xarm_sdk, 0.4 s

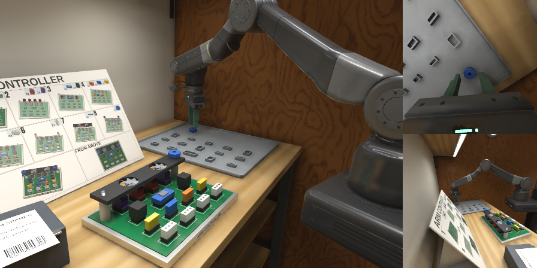R 780 -56 43, 0 0 -100, 95 -30 0, 44. Base. Camera -105 638 375, 73 -61 -32, -63 -78 4
arm.set_servo_cartesian([780.4, -55.7, 43.4, 180.0, -0.1, 72.4])
arm.set_gripper_position(341)
base.move(0.0, 0.0, 0.0)

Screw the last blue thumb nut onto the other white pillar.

arm.set_servo_cartesian([779.8, -55.5, 19.1, 180.0, -0.1, 76.4])
base.move(0.0, 0.1, 0.0)
